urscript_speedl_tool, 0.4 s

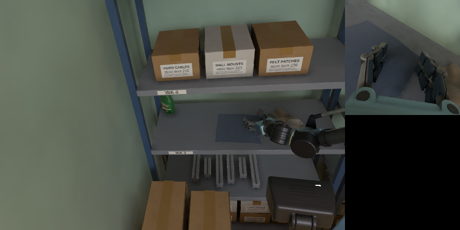R 307 920 1057, -21 41 89, 96 -10 27, 72. Camera 958, -8 62 78, 99 12 0

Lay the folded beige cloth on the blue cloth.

speedl(in_tool([0.071, 0.079, -0.108, -0.07, 0.03, -0.02]), a=5)
rq_move(173)
